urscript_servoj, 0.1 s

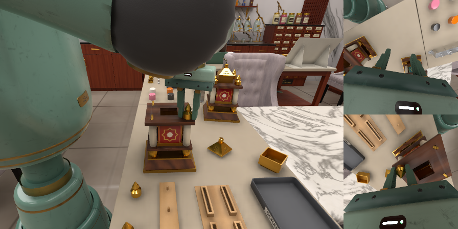R joints 75 13 -88 95 -142 108 160, 400 -2 172, 0 1 -100, -92 38 0, 25. L joints 71 72 -72 122 120 -112 50, 364 332 250, 0 0 -100, 57 82 0, 54. Torso joints 457. Base. Camera 325 -437 386, 7 89 -44, 100 -7 2
servoj([1.3055, 0.2315, -1.5415, 1.6651, -2.4743, 1.8801, 2.7938]) # right
rq_move(197) # right
servoj([1.2469, 1.2621, -1.2488, 2.1354, 2.1000, -1.9535, 0.8805]) # left
rq_move(131) # left
set_torso([0.457])
set_base([0.000, 0.000, 0.0000])

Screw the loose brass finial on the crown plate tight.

servoj([1.3048, 0.2304, -1.5415, 1.6616, -2.4740, 1.8792, 2.7920]) # right
rq_move(162) # right
set_base([0.000, 0.000, 0.0001])
